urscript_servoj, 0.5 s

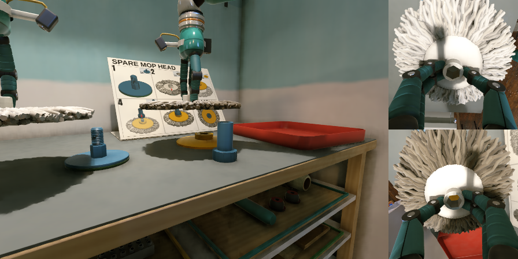R joints -40 140 80 80 -68 91 -126, 550 -301 127, 0 0 -100, 93 -36 0, 28, tips 0 -23 145, 12 24 147, -12 21 146. L joints 125 45 -69 88 -80 100 -109, 528 34 116, 0 0 -100, -100 2 0, 29, tips 0 24 145, 12 -23 147, -12 -20 146. Torso joints 332. Base. Camera 166 -51 112, 82 -55 -14, -56 -83 0
servoj([-0.6991, 2.4486, 1.3942, 1.4020, -1.1808, 1.5819, -2.2025]) # right
rq_move(198) # right
set_thumb([0.000, -0.023, 0.145]) # right
set_index([0.012, 0.024, 0.147]) # right
set_middle([-0.012, 0.021, 0.146]) # right
servoj([2.1852, 0.7907, -1.1969, 1.5308, -1.4028, 1.7457, -1.9090]) # left
rq_move(197) # left
set_thumb([0.000, 0.024, 0.145]) # left
set_index([0.012, -0.023, 0.147]) # left
set_middle([-0.012, -0.020, 0.146]) # left
set_torso([0.332])
set_base([0.000, 0.000, 0.0000])

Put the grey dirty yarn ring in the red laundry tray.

servoj([-0.7073, 2.3127, 1.3661, 1.3861, -1.2077, 1.6027, -2.2662]) # right
rq_move(228) # right
set_thumb([0.000, 0.000, 0.136]) # right
set_index([0.012, 0.004, 0.140]) # right
set_middle([-0.012, 0.004, 0.140]) # right
servoj([2.2005, 0.7121, -1.2049, 1.4514, -1.4187, 1.7421, -1.9520]) # left
rq_move(227) # left
set_thumb([0.000, 0.001, 0.136]) # left
set_index([0.012, -0.004, 0.141]) # left
set_middle([-0.012, -0.003, 0.141]) # left
set_torso([0.333])
set_base([0.000, 0.000, 0.0001])
